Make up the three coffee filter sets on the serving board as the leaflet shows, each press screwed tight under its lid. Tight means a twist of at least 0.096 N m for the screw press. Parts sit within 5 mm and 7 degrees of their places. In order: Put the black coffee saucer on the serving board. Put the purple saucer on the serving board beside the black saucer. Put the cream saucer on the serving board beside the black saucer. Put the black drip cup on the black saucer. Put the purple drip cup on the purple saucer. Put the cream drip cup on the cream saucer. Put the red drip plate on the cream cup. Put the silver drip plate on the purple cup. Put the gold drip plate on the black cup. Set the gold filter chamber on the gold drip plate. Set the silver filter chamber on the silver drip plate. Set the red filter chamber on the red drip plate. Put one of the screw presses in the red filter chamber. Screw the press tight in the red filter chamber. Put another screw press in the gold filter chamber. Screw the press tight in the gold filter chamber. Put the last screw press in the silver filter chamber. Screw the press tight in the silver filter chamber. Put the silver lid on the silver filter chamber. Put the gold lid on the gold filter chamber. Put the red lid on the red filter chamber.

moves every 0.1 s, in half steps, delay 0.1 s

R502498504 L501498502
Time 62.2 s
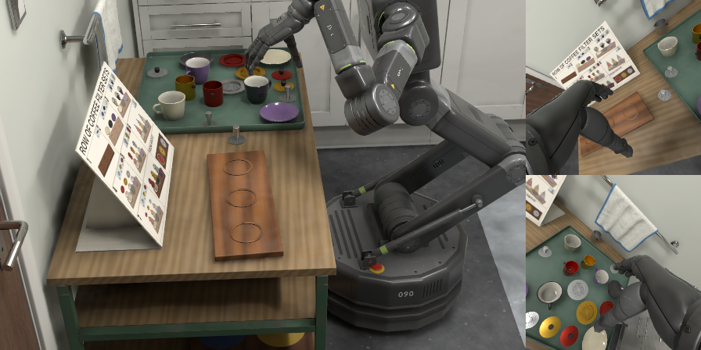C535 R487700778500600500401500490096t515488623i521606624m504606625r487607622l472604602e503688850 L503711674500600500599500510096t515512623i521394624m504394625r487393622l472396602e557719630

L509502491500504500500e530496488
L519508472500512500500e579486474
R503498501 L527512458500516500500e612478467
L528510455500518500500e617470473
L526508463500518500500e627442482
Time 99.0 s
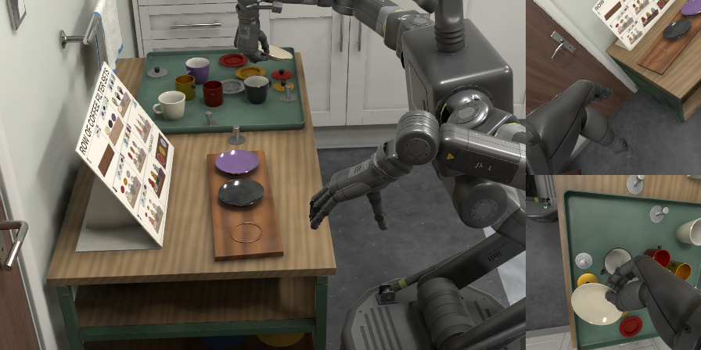C535 R496745758544571556456571445000t515540624i524553624m505551624r490542556l478541551e554706768 L536719529500600500597500476096t515512623i521394624m504394625r487393622l472396602e633689510

R489486379499536498500
R488488377499536498500t500527487m500493496r500501499e444492464
R486490376500536500500e442490459
R483492375500536500500e441492454
R481494376500536500500e441486450
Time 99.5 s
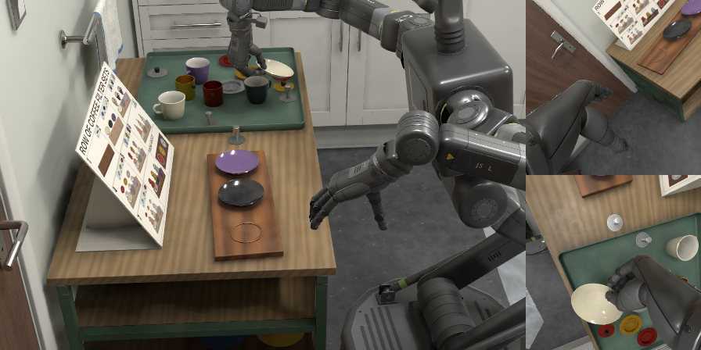C535 R493743728558571541442571460000t515540624i524553624m505551624r490543556l478541551e540704759 L536719529500600500597500476096t515512623i521394624m504394625r487393622l472396602e633689510

R483494380500536500500e445480448
R484494381500536500500e448482446
R483496380498536501500e448492442
R483500380498534501500e447496435
R485500379500534500500e450496432
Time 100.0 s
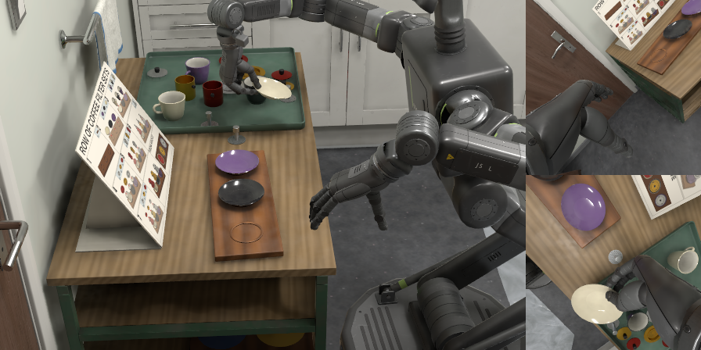C535 R489742695568571520432571480000t515540624i524553624m505552624r490543556l478541551e527701745 L536719529500600500597500476096t515512623i521394624m504394625r487393622l472396602e633689510

R488498380500536500500e452496428
R485500379500536500500e454498423
R485502379498536501500e456498419
R485506379498534501500e462498416
R486506381498534501500e469498417
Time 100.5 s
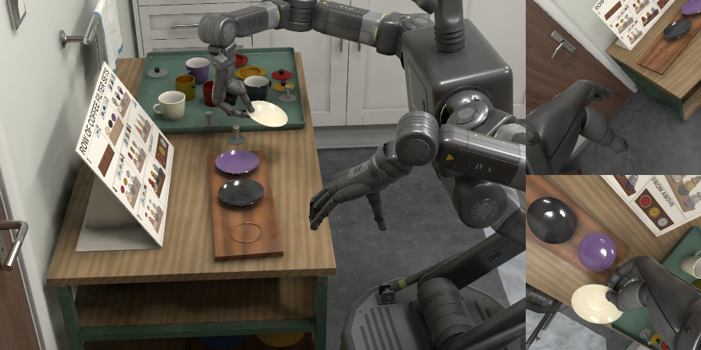C535 R485743668571570502430571499000t515540624i524553624m505552624r490543556l478541551e517701727 L536719528500600500597500476096t515512623i521394624m504394625r487393622l472396602e633689510

R486508381500536500500
R487510378500536500500
R486510376500536500500
R488512377498534501500
R490516380498534501500
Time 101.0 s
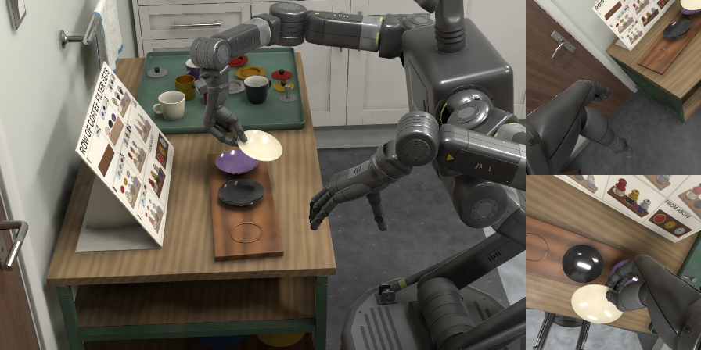C535 R481746637569570482432571519000t515540624i524553624m505552624r490543556l478541551e511702704 L536719528500600500597500476096t515512623i521394624m504394625r487393622l472396602e634689510

R492520384498536501500e496504400
R489522386500536500500e504502393
R488528393501534502500
R489534404498530501500
R492542427498526501500
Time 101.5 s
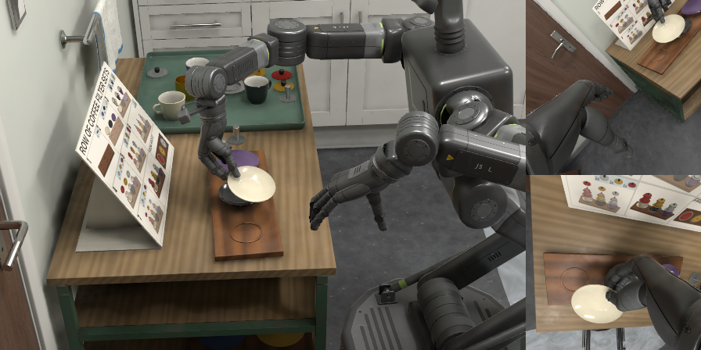C535 R478752609561571464440571537000t515540624i524553624m505552624r490543556l478541551e512704679 L536719528500600500597500476096t515512623i521394624m504394625r487393622l472396602e633689510

R497544452498522501500
R500536475501516502500t500526487i497488494m500492497
hold
hold
R502498504498500501500
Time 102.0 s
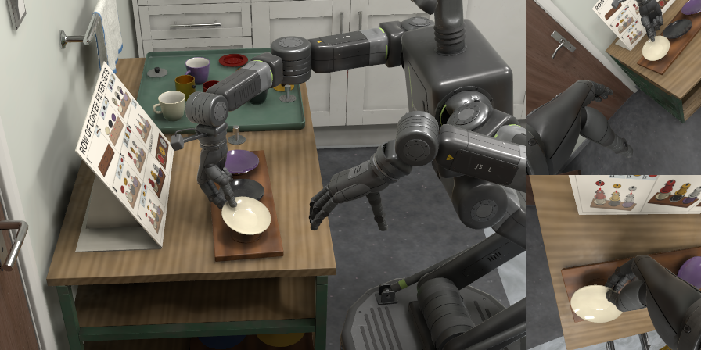C535 R477760599555571456445571545000t514540624i524552624m506553625r490543556l478541551e513708672 L536719528500600500597500476096t515512623i521394624m504394625r487393622l472396602e633689510

hold
hold
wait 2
R502496504
R503496505
hold
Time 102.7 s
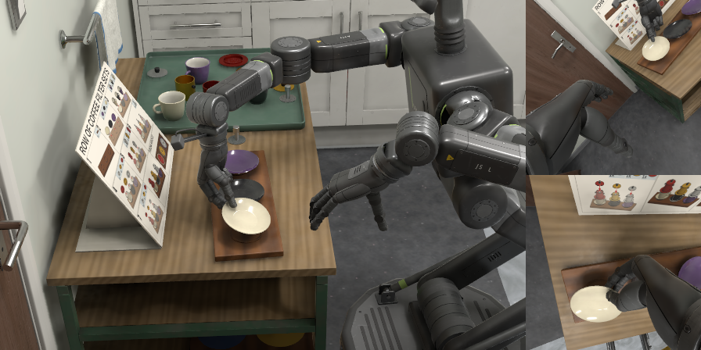C535 R477760599555571455445571545000t514540624i524552624m506553625r490543556l478541551e513708673 L536719528500600500597500476096t515512623i521394624m504394625r487393622l472396602e633689510

hold
R504498503
hold
hold
R503510501
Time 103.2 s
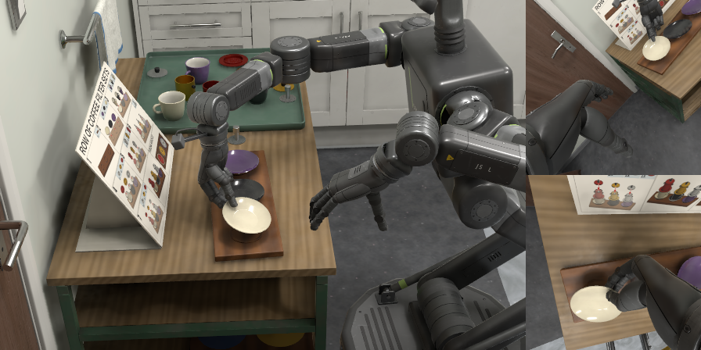C535 R477760600555571455445571545000t514540624i524552624m506553625r490543556l478541551e513708674 L536719528500600500597500476096t515512623i521394624m504394625r487393622l472396602e633689510

R504526500501500502500
R506536499506500506500
R506534499508500511500
R504528500512500514500
R504522500512500514500t501526487i497489495m500490495
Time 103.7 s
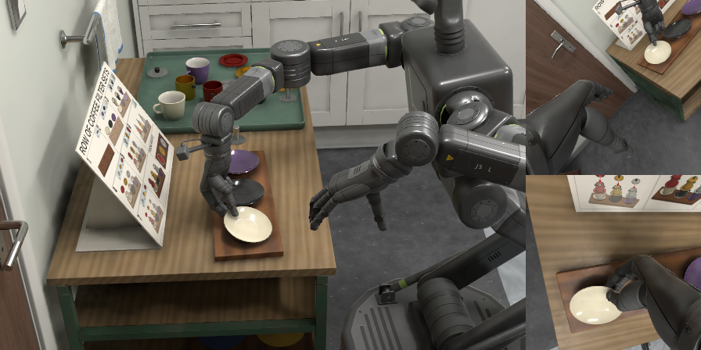C535 R478768599549577460440564549000t514541623i524552624m506554626r490543556l478541551e513711673 L536719528500600500597500476096t515512623i521394624m504394625r487393622l472396602e633689510

R506516499512500514500
R506512499509500513500
R506508499506498508500
Rt502523489i496486494e502492492
hold
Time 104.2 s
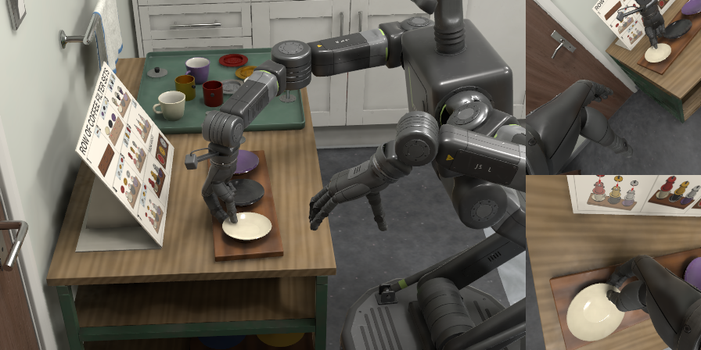C535 R478771599544583465436556552000t514543623i524554625m508555626r490543556l478541551e514710672 L536719528500600500597500476096t515512623i521394624m504394625r487393622l472396602e633689510

hold
hold
Rt501519491i497488494m497491495l500501500
R503498501500500500500t501513495i498491496m498494497
R501498502t500508497i499493497m498495497
R500498504t500505498i499495498
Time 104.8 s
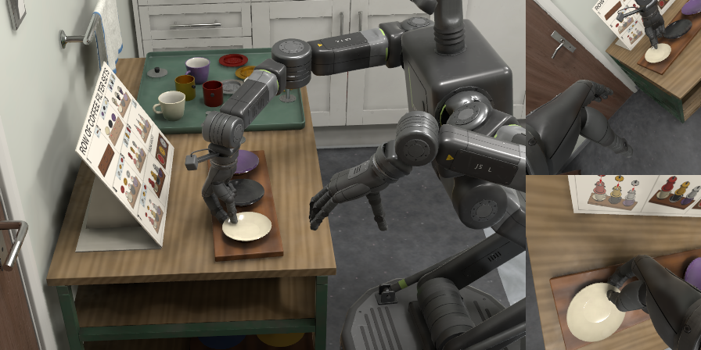C535 R477771599544583465436556552000t514542623i523555625m507555626r490543556l478542551e514709671 L536719528500600500597500476096t515512623i521394624m504394625r487393622l472396602e633690510

R499498507t500503499i499496499m499496498
R498498508t500502499i499497499m500497499
R497498506t500502500i500499500m500499500
Rt500501500i501500500m500501500
Rt500500499i500502500m500502500
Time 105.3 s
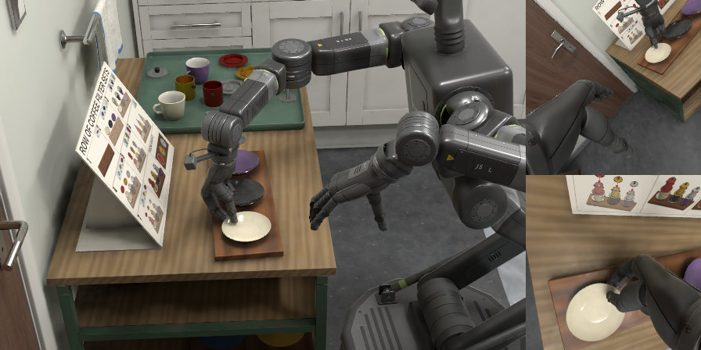C535 R477771600544583465436556552001t514539624i524556625m507555626r490543556l478542551e514709672 L536719528500600500597500476096t515512623i521394624m504394625r487393622l472396602e633690510

Rt500499500i500502500m500503500
Ri500503500m500504500
R499496503t500494500i500506500m500509500r500499501l500499501
R495482507t501490500i500508500m500512500r500499502l500500503
R491462514i500509500m500512500r500498506l500499504
R494432526502502504500t501495501i500504500m500508500r500499504l501498506
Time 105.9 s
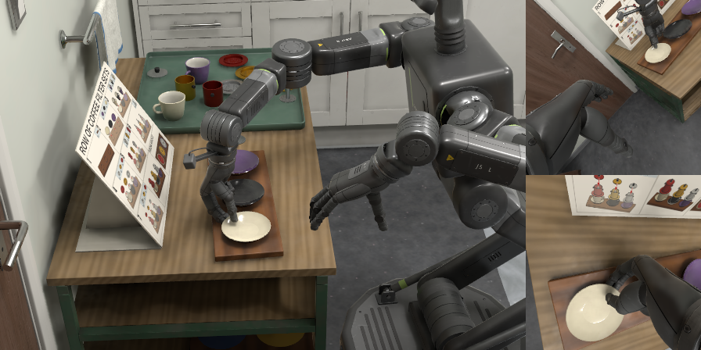C535 R476768601544583465436556552019t514531623i523564625m506566625r490542558l478542553e514708672 L536719528500600500597500476096t515512623i521394624m504394625r487393622l472396602e633690510

R501414540503506505500t501497501i500503500m500502500r500497504
R508414566506510508500t501492500i500506500m500505500r500498503l500499502
R513430591506510508500t500487500i500512500m500509500r500499503l500500502e488448588
R515444608509510509500t500483500i500516500m500514500r500500502
R515450617509510509500t500482500i500518500m500517500
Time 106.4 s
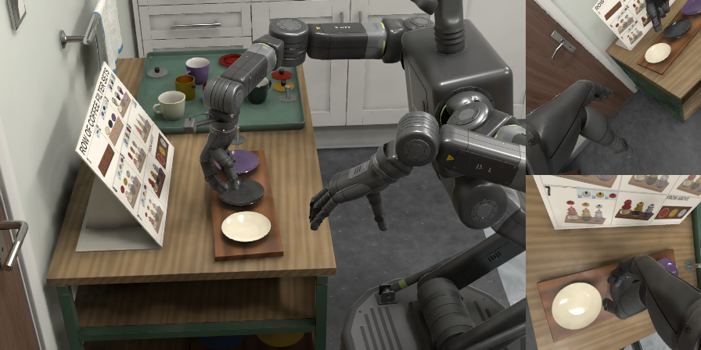C535 R476752615537586466436550558039t515520624i523574625m506574625r490539564l478540558e511696690 L536719528500600500597500476096t515512623i521394624m504394625r487393622l472396602e633689510

R518458622509512509500t500481500i500518500m500518500r500501501
R517462625509512509500t500481500i500517500m500518500r500501501l501499501
R517468625511510508500r500501501e520476605
R515474626510510506500i500507500r500500501e526476599
R514478624510512506500e531478597
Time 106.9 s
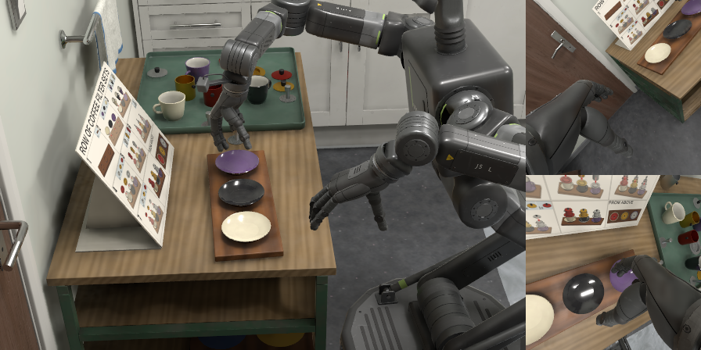C535 R480743646526592470439540569091t515493624i523599625m507599625r490540565l479539560e515690716 L536719528500600500597500476096t515512623i521394624m504394625r487393622l472396602e633689510

R514484619510512506500i500501500
R514486619511510508500
R513486622511510508500
R516490623511510508500
R518492622511512508500e552500581
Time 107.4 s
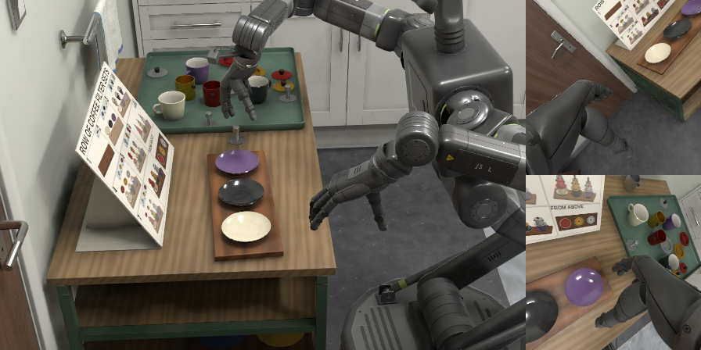C535 R483740675517595476444530577092t515493624i524600625m507600625r490540566l479539560e524689738 L536719529500600500597500476096t515512623i521394624m504394625r487393622l472396602e633689510

R516494623512512505500e559498580
R514494624512512505500
R514498627512510505500
R515500626511510508500
R515502626511512508500
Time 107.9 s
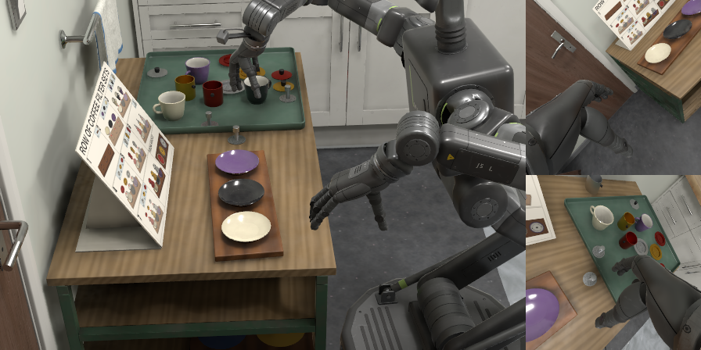C535 R486739702511598482449521583092t515493624i524600625m507600625r490540566l479539560e540691756 L536719528500600500597500476096t515512623i521394624m504394625r487393622l472396602e634689510

R516504619513512507500
R515510617512512505500
R516518614512512505500
R516524619512512505500
R516526619513510507500
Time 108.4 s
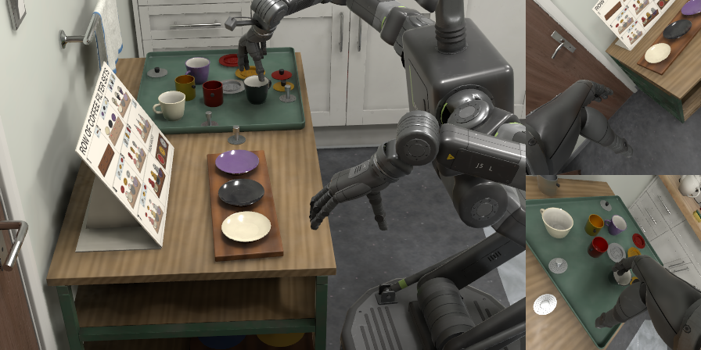C535 R489742731505599490457511590092t515493624i524600625m507600625r490540566l479539560e556698769 L536719529500600500597500476096t515512623i521394624m504394625r487393622l472396602e634689510

R514532611512510505500
R509540593512510505500
R504546562508508502500
R501546536506506503500
R500530516
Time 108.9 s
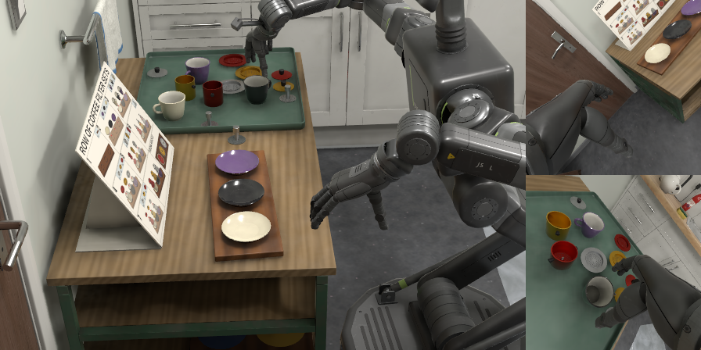C535 R491752754501600499464502593092t515493624i524600625m507600625r490540566l479539560e567704774 L536719529500600500597500476096t515512623i521394624m504394625r487393622l472396602e634689510

hold
hold
hold
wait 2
R498500496
hold
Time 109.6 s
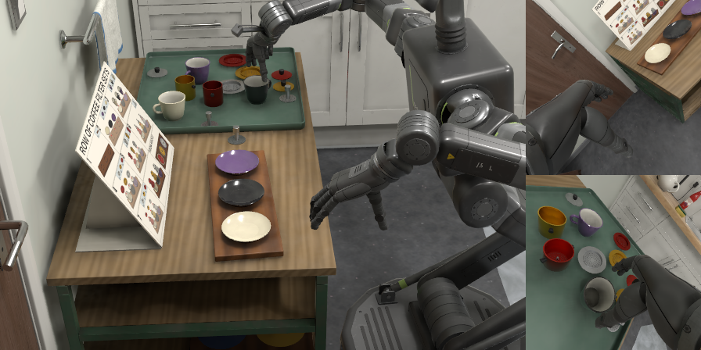C535 R491754754500600499464501593092t515493624i524600625m507600625r490540566l479539560e567704774 L536719529500600500597500476096t515512623i521394624m504394625r487393622l472396602e634689510

hold
hold
R496520497502500499500
R494540497e487498498
R494548497e489498497
R496536497t500503500i500497500m500497500
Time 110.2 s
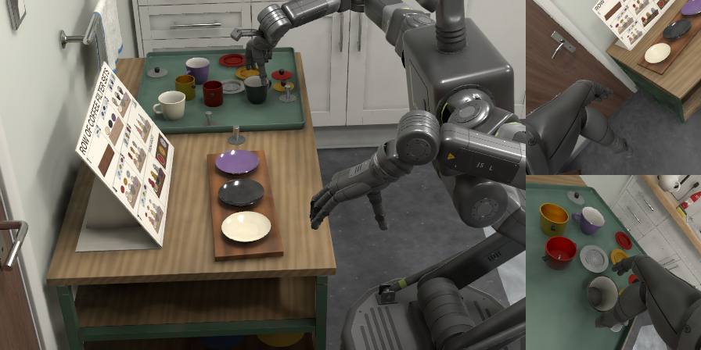C535 R491759754500600500464500593092t515493624i524600625m507600625r490540566l479539560e565704773 L536719529500600500597500476096t515512623i521394624m504394625r487393622l472396602e633689510

R499526498t500505500i500495500m500495500
R501520497t500505500i500495500m500495500
R500512500t500505500i500495500m500495500
Rt500505500i500495500m500495500
Rt500505500i500495500m500495500
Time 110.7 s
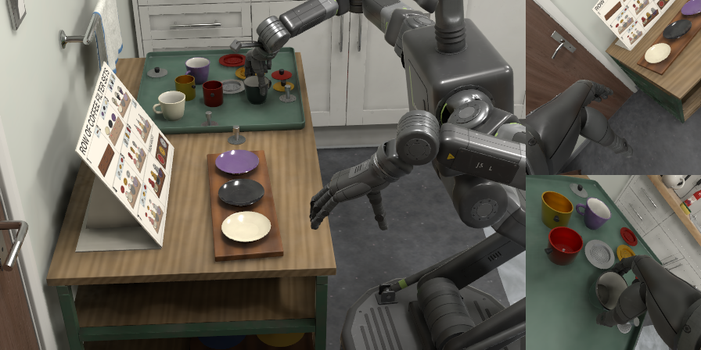C535 R490764753500600500464500593079t515500624i523594625m506594625r490540566l479539560e564704773 L536719529500600500597500476096t515512623i521394624m504394625r487393622l472396602e633689510

Rt500505500i500495500m500495500
Rt500505500i500495500m500495500
Rt500505500i500495500m500495500
Rt500505500i500495500m500495500
Rt500504500i500498500m500499500
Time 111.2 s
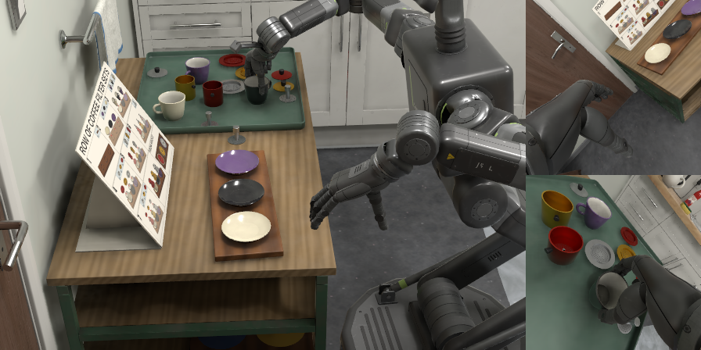C535 R490765753500600500464500593067t515505624i524587625m506587625r490540566l479539560e564704773 L536719529500600500597500476096t515512623i521394624m504394625r487393622l472396602e633689510

Rt500510500i500496500m500496499r500501498l500500498
Rt501517499i500493500m500493499r500500497
Rl501500497
Rt501517499i499491500m500491499r500500497
Ri499490500r500500497l501501497
R501486497
R502464495500496500500t501517499r500500497l500500498
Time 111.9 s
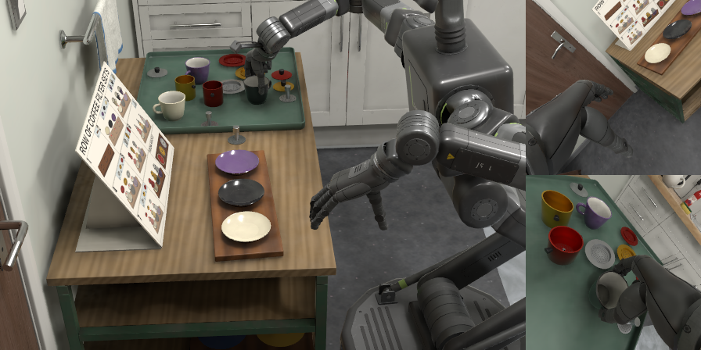C535 R490764753500600500464500593065t515507624i524586625m506587625r491540561l479540555e564704773 L536719529500600500597500476096t515512623i521394624m504394625r487393622l472396602e633689510

R498440476500492500500l500500498
R496426450500484500500r499501497l500500498
R493424420500480500500
R496432400500476500500l500501498
R497444384500476500500e441464470
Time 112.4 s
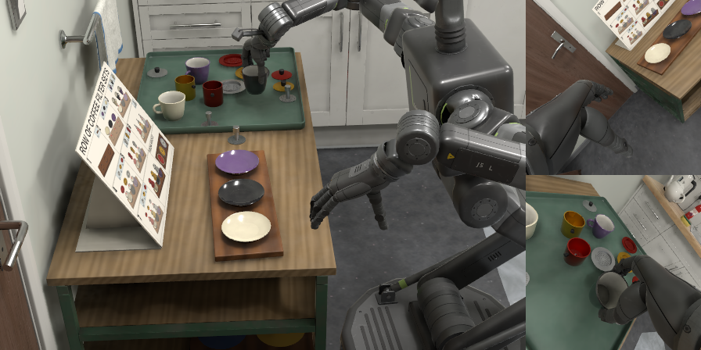C535 R489749740500600500453500588064t515507624i524586625m506587625r490541557l479540553e560701771 L536719529500600500597500476096t515512623i521394624m504394625r487393622l472396602e633689510

R496458375500476500500r500501499e431460460
R493468370500476500500e423460450
R493474370500476500500r500502499l500501499e422464444
R494478371499474498500e423468437
R494484374499474498500e426468431
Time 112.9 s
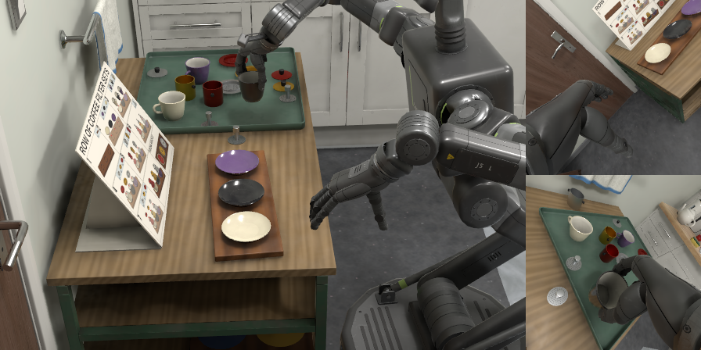C535 R488741706500600501434500575064t515507624i524586625m506586625r490542556l478541551e542692759 L536719529500600500597500476096t515512623i521394624m504394625r487393622l472396602e634689510

R491488373500476500500
R486490373498476501500
R486492373498476501500
R486494376497476499500e441486411
R488498377500476500500e447482406
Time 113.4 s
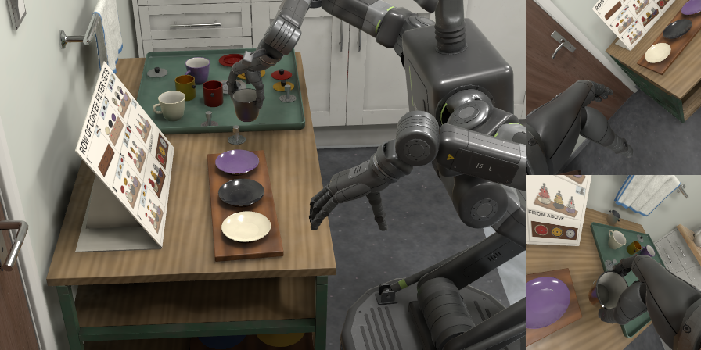C535 R485740676500600500421500561064t515507624i524586625m506586625r490543556l478542551e525687739 L536719528500600500597500476096t515512623i521394624m504394625r487393622l472396602e633689510

R493500377500476500500
R497502372498474501500
R499506371498474501500
R497514372498474501500e469502396
R495522378498476501500e475506395
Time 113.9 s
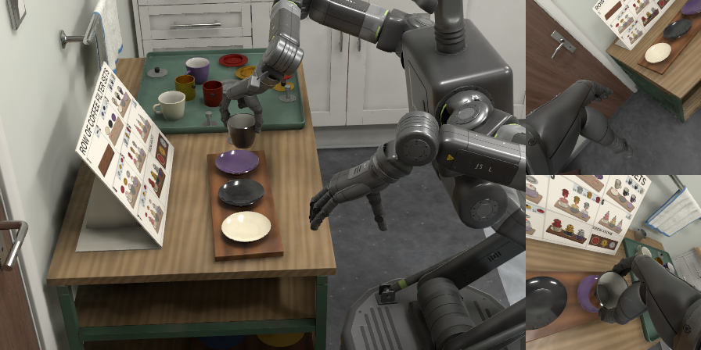C535 R483741648500600501411500545064t515507624i524586625m506586625r490543556l478542551e515686714 L536719528500600500597500476096t515512623i521394624m504394625r487393622l472396602e633689510

R496532386498476501500e480518404
R498542403498478501500e484528420
R498550428498482501500e489528442
R500552457498486501500
R501540481498490501500
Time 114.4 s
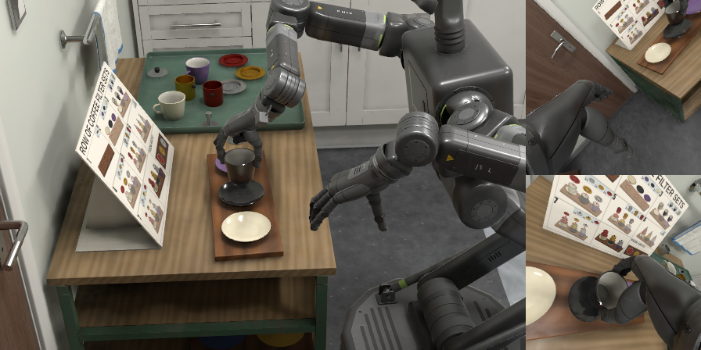C535 R482752626500600501405500530064t515507624i524586625m506586625r490543556l478542551e512691697 L536719528500600500597500476096t515512623i521394624m504394625r487393622l472396602e633689510

R502522495
hold
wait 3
R502496504
R503496505
hold
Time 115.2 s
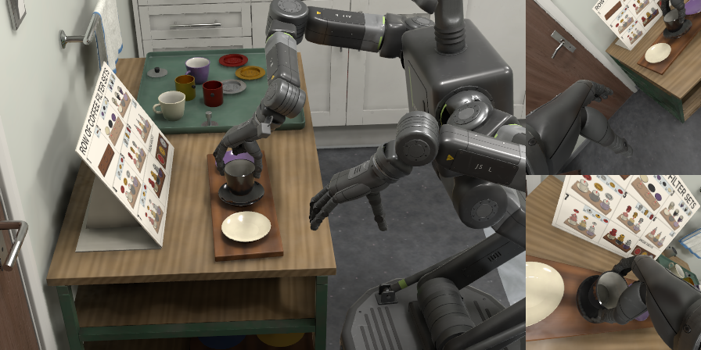C535 R482755625500600500404500527064t515507624i524586625m506586625r490543556l478542551e511693697 L536719528500600500597500476096t515512623i521394624m504394625r487393622l472396602e633689510

hold
hold
R503508505501500502500
R504520507502500504500
R504526507
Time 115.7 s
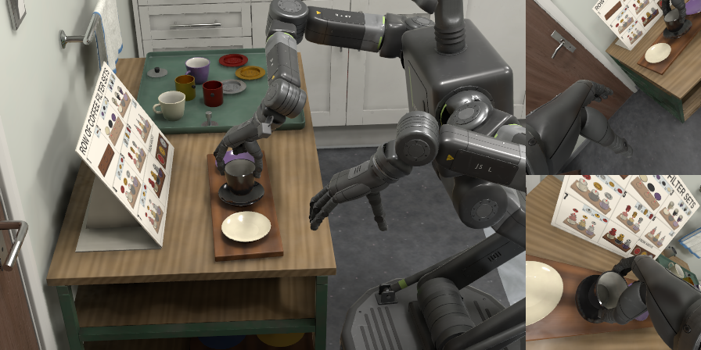C535 R483757626499600501404499528064t515507624i524586625m506586625r490543556l478542551e511694697 L536719528500600500597500476096t515512623i521394624m504394625r487393622l472396602e633689510

R505520504
R504510503
R504506503
hold
hold
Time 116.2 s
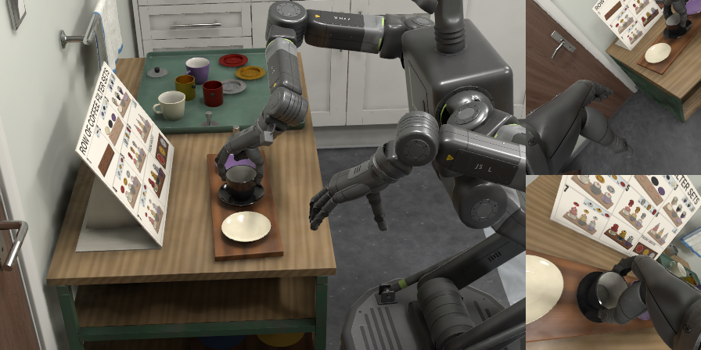C535 R483760626498600501404498527064t515507624i524586625m506586625r490543556l478542551e511696697 L536719528500600500597500476096t515512623i521394624m504394625r487393622l472396602e633689510

hold
R501500502t500509500i499495500m500496500
R501500502500502500500t500499500i500499500m500499500
Ri500501500m500501500
R501500502500500500500t500499500i500502500m500502500
Rt500499500i500503500m500503500
R501494502t500497500i500503500m500503500
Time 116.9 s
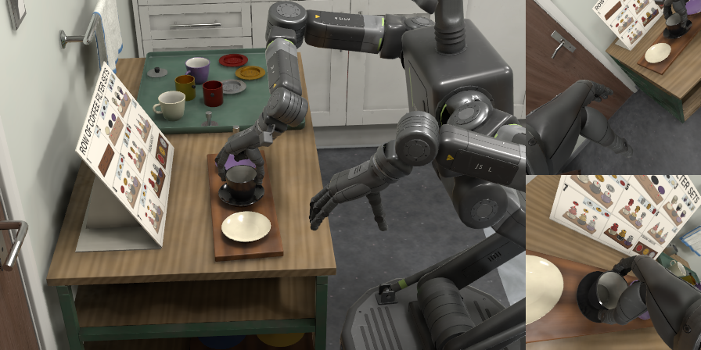C535 R483760626499600501404499528068t515505624i524588625m506588625r490543556l478542551e511696697 L536719528500600500597500476096t515512623i521394624m504394625r487393622l472396602e633689510

R501472502t500492500i500508500m500508500r500500503l500499503
R503448505t500492500i500508500m500508500r500499504
R499424523498502501500r500498507l501498506e509456525
R495416546498504501500t500499500i500501500m500501500e512452543
R485422574500506500500t500496500i500503500m500504500r500500503l500500503e516454568
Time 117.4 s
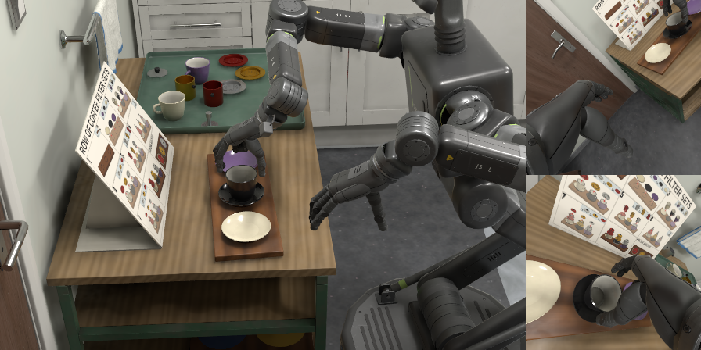C535 R483750629498600500404498528086t515497624i524597625m506597625r490541562l478540555e512689701 L536719528500600500597500476096t515512623i521394624m504394625r487393622l472396602e633689510

R479440593500508500500r500500502l500500502
R475456609500508500500t500497500m500503500r500500502l500500502
R475466613500508500500
R473472619502508499500r500500502e532492594
R472476622502508499500e538498596
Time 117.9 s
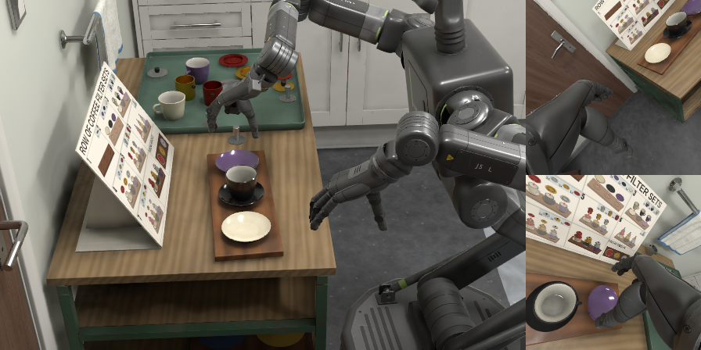C535 R477738652498600500406498534092t515493624i524600625m507600625r490541565l478539559e518685723 L536719529500600500597500476096t515512623i521394624m504394625r487393622l472396602e633689510

R471482624500508500500e543502593
R471486624499508498500e547508591
R471486623500508500500e548508581
R472490622500508500500r500499500e545516571
R473492619500508500500e547518566
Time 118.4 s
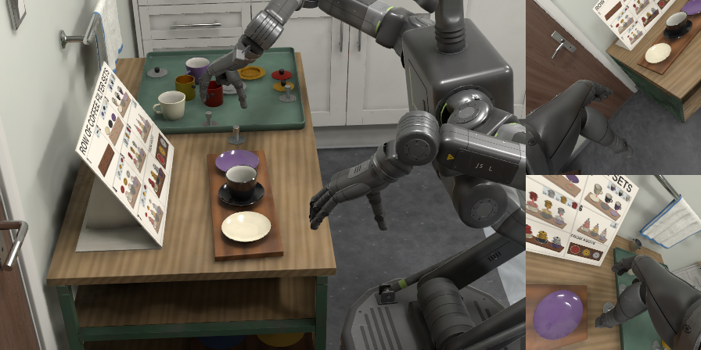C535 R469734684499600500409499541092t515493624i524600625m507600625r490541566l478539559e529687744 L536719529500600500597500476096t515512623i521394624m504394625r487393622l472396602e633689510

R472496622500508500500e549516562
R471496624500510500500e552512558
R473498623500508500500
R472500622500508500500
R472500622500508500500
